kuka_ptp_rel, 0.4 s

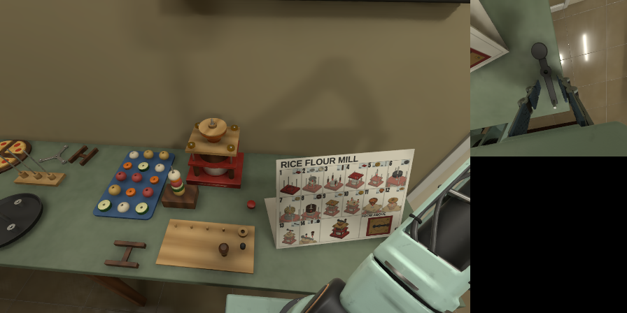R joints 47 47 -21 101 27 37 -84, 259 -448 24, 0 0 -100, 1 -100 0, 44. Torso joints 450. Base. Head 4 46. Camera 1 140 707, 69 5 -72, 7 -100 0

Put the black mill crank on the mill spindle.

PTP_REL {A1 -0.01, A2 0.31, A3 0.04, A4 -0.33, A5 -0.01, A6 0.11, A7 0.14}
GRIP(6.8)
